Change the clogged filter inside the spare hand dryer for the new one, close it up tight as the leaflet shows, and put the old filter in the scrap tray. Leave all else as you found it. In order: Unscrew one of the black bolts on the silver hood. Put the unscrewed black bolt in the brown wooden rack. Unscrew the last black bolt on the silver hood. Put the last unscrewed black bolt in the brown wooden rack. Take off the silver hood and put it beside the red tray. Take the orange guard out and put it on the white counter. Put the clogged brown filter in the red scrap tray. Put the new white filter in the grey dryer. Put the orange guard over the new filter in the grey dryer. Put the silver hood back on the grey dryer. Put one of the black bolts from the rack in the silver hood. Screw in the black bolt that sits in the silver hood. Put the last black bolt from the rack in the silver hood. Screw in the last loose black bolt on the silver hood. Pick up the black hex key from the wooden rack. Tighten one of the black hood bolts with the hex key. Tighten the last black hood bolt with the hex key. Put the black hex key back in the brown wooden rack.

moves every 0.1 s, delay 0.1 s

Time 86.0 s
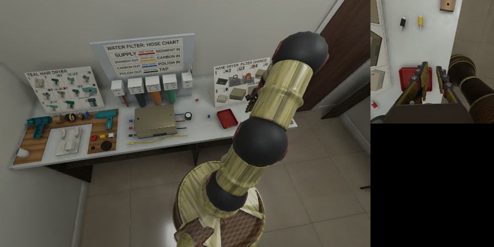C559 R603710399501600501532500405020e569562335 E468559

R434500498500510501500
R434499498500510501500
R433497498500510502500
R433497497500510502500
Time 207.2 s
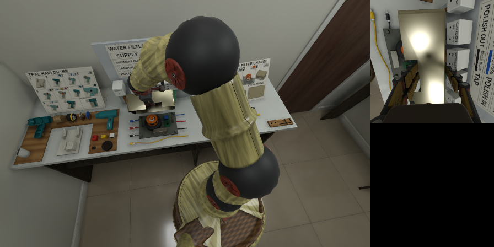C559 R454671396492587548486451586065e512539303 E468559

R502516508506500501500
R501521507507500501500e489520512
R501523504508500501500
R501522499508500501500
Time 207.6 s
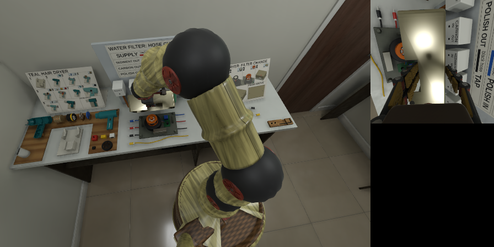C559 R454678400491583555486444582065e509545305 E468559

R503518495508500501500
R504514492509500502500
R504513491509500502500
R503512491508500501500
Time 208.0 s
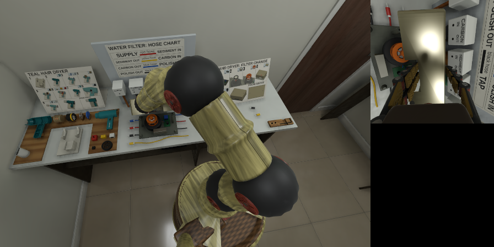C559 R454688399489576564488435575065e510556302 E468559

R503512492508500501500
R502511493508500501500
R503510492507500501500
R503508492505500501500
